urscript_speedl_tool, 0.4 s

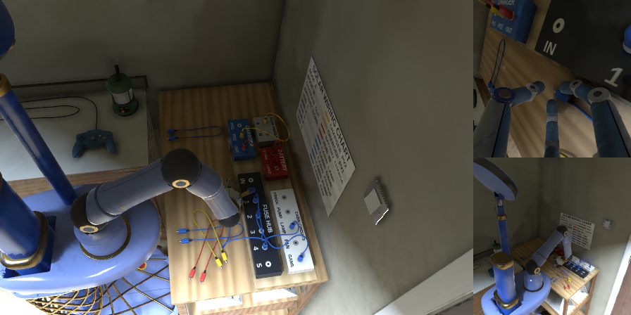R 24 1274 707, 1 69 72, -1 72 -69, 25, tips 0 -21 147, 18 10 146, -17 10 146. Base. Camera 2098, 3 83 56, 100 -4 0

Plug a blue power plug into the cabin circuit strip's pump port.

speedl(in_tool([-0.003, 0.004, 0.004, 0.00, 0.00, 0.00]), a=5)
rq_move(209)
set_thumb([0.000, 0.000, 0.000])
set_index([0.000, 0.000, 0.000])
set_middle([0.000, 0.000, 0.000])
set_base([0.000, 0.000, 0.000])
